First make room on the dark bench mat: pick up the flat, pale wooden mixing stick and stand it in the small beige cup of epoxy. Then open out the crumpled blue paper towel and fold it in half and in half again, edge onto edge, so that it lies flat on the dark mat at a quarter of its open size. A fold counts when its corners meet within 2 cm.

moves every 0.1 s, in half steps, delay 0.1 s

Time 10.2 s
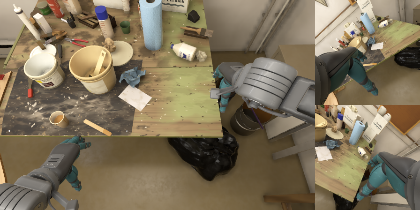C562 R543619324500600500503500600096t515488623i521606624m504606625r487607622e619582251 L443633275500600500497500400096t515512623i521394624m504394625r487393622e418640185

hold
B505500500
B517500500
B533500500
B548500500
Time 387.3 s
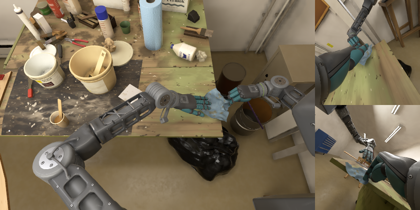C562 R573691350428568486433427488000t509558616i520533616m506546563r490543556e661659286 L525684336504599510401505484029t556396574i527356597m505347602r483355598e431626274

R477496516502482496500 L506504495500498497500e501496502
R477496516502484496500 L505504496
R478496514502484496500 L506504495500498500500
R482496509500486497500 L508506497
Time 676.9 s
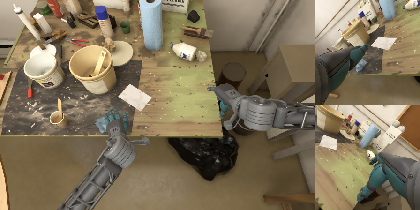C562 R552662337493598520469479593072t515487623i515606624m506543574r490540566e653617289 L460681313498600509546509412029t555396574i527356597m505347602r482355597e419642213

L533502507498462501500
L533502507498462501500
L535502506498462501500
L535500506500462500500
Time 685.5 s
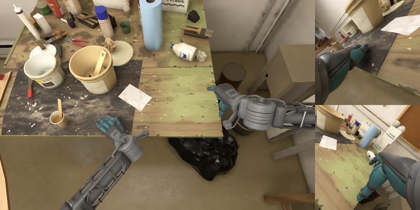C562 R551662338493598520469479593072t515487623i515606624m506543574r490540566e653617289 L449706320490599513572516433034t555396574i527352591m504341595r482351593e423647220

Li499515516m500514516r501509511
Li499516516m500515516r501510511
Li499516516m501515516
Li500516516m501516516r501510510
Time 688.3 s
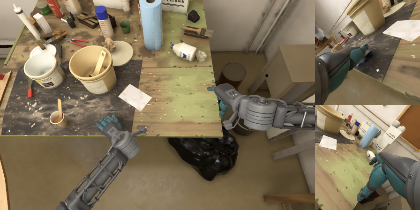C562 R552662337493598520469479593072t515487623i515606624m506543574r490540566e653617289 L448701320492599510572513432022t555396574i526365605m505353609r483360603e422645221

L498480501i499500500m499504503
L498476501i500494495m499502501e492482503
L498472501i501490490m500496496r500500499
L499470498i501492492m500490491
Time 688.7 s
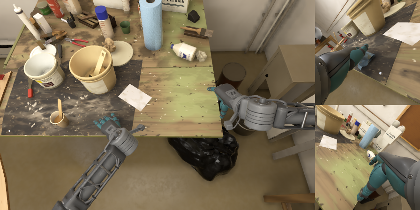C562 R552662337493598520469479593072t515487623i515606624m506543574r490540566e653617289 L448697320494600507572509431018t555396574i526366607m504359614r482355598e421643221

L502470499i501494494m500491491
L511468491500502500500m500493493
L519464485500504500500m500496496
L529460475500506500500
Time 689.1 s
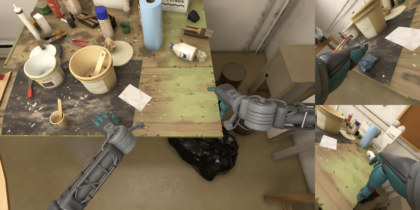C562 R552662337493598520469479593072t515487623i515606624m506543574r490540566e653616289 L448691320495600507572509431028t555396574i527356597m504349604r482356597e420640222

L535458470500508500500i500500499
L541458465500510500500
L544460466500512500500i500500499
L553464464499520498500i500500501
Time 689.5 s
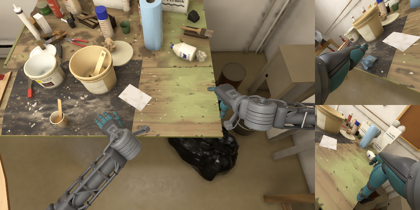C562 R552662337493598520469479593072t515487623i515606624m506543574r490540566e653616289 L455682314495600508568509427029t555396574i527357597m504346602r482355597e418637220

L562468462499528498500i500500501
L566472458500534500500
L568474460500536500500
L557478466500530500500
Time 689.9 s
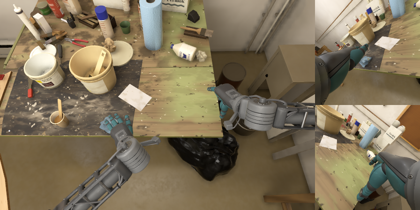C562 R552662337493598520469479593072t515487623i515606624m506543574r490540566e653617289 L468675305497600509552509415029t555396574i527357597m504346602r482355597e416632216

L544482476499522498500
L525490486499512498500i500500499
hold
hold
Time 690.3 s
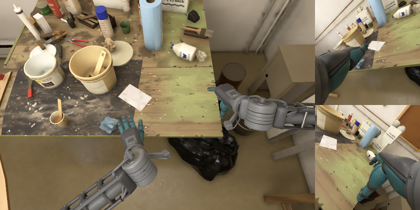C562 R552662337493598520469479593072t515487623i515606624m506543574r490540566e653617289 L475672301498600509540509409029t555396574i527357598m504346602r482355597e415632216

L500500500500500500500i500501500
Li500501500
Li500497496
hold
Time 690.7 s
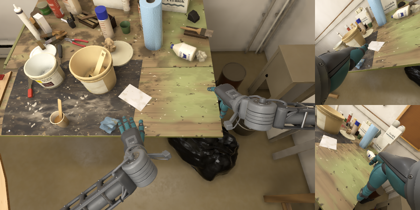C562 R552662337493598520469479593072t515487623i515606624m506543574r490540566e653617289 L476672301498600509540509409027t555396574i526361603m504346602r482355597e415631215

hold
hold
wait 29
Li500501500
Li500497496
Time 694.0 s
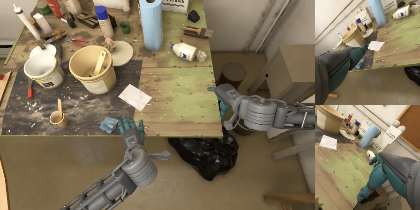C562 R552662337493598520469479593072t515487623i515606624m506543574r490540566e653617289 L476672301498600509540509409028t555396574i526359601m504346602r482355597e415631216

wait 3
Li501497496
hold
Li500501500
Li500497496
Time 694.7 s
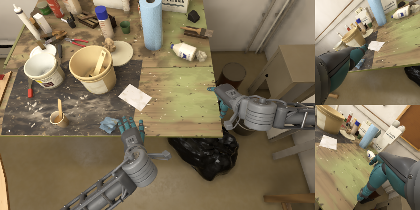C562 R552662337493598520469479593072t515487623i515606624m506543574r490540566e653617289 L476672301498600509540509409028t555396574i526359601m504346602r482355597e415631216

hold
hold
hold
Li500501500
Li501497496
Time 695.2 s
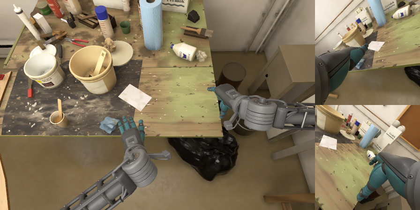C562 R552662337493598520469479593072t515487623i515606624m506543574r490540566e653617289 L476672301498600509540509409028t555396574i526359600m504346602r482355597e415631216

hold
hold
hold
Li500497496
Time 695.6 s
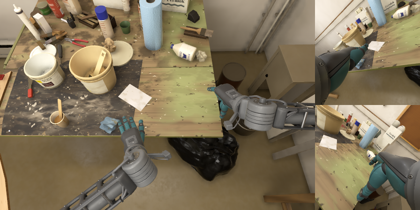C562 R552662337493598520469479593072t515487623i515606624m506543574r490540566e653617289 L476672301498600509540509409028t555396574i527359600m504346602r482355597e415631216

Li500501500
Li500497496
hold
hold
hold
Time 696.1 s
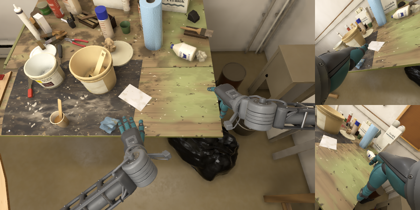C562 R552662337493598520469479593072t515487623i515606624m506543574r490540566e653617289 L476672301498600509540509409028t555396574i526359600m504346602r482355597e415631216

Li500501500
Li500497497
hold
hold
Li500500499
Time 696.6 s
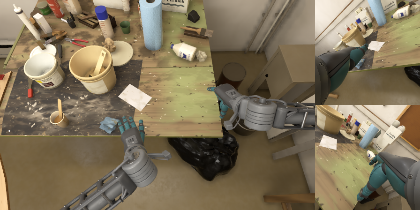C562 R552662337493598520469479593072t515487623i515606624m506543574r490540566e653617289 L476672301498600509540509409029t555396574i526357598m504346602r482355597e415631216

Li500500499
Li500500499
Li501497496
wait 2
Li500497496
Li500497496
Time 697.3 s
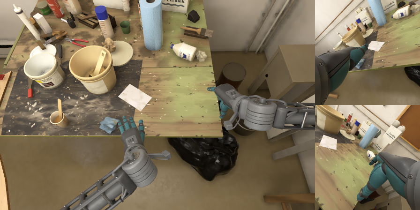C562 R552662337493598520469479593072t515487623i515606624m506543574r490540566e653617289 L476672301498600509540509409028t555396574i526359601m504346602r482355597e415631216

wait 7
Lt501500500i500498497
Lt514512507i497503503m500512510r500503504
Lt523538524i493516513m499556524r501532521
Lt509568541i491527519m500596502r505581514
Lt471588543i493528516m502589465r507597474
Lt441581527i496517508m503551450r506565450
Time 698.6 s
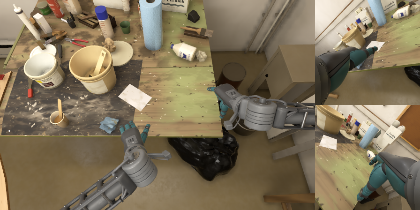C562 R552662337493598520469479593072t515487623i515606624m506543574r490540566e653617289 L476672301498600509540509409024t577430597i519377615m503405625r484394619e415631216

Lt449550508r503523459
Lt471524498
Lt489509497m500501497r500501494
Lr500500496
